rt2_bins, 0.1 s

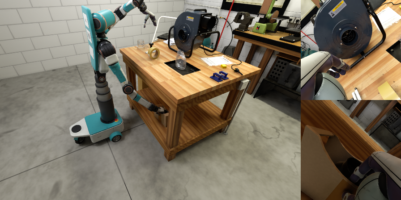R 489 -337 331, 13 1 -99, 99 8 13, 3, tips 14 37 121, 20 55 121, 5 54 122, -12 55 119, -27 65 107. L 519 -52 1177, 0 0 -100, -100 0 0, 93, tips 15 10 122, 21 -103 119, 4 -105 123, -13 -106 119, -28 -102 98. Camera -218 -1347 1487, 39 68 -62, 87 -49 1

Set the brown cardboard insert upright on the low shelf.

0 128 128 128 128 128 128 246 128 126 128 128 128 128 128 128 128 128 128 128 128 128 128 128 128 128 128 128 128 0 128 128 128 128 128 128 128 128 128 128 128 128 128 128 128
